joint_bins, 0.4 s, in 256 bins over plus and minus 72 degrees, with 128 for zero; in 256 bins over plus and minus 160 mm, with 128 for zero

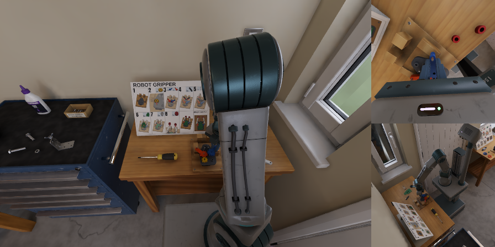R joints -34 19 -42 134 23 34 20, 404 -17 78, 0 1 -100, -71 -70 0, 13. Torso joints 522. Base. Camera 3 146 683, 68 -3 -73, -5 -100 0

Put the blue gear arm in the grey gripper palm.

130 130 130 128 131 126 125 0 128 128 128 128
